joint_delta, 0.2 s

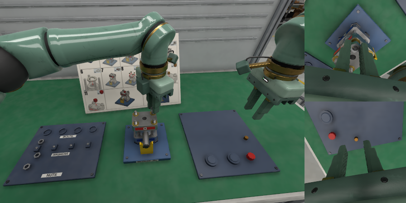R joints 125 59 -105 110 -113 111 -81, 469 -295 142, 0 0 -100, 100 8 0, 30. L joints 111 10 -91 84 -117 112 -17, 500 -5 126, -1 0 -100, -82 -58 0, 16. Torso joints 258. Base. Camera 184 0 431, 75 0 -67, 0 -100 0

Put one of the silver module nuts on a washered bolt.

L498502500503499498502484 B500500500
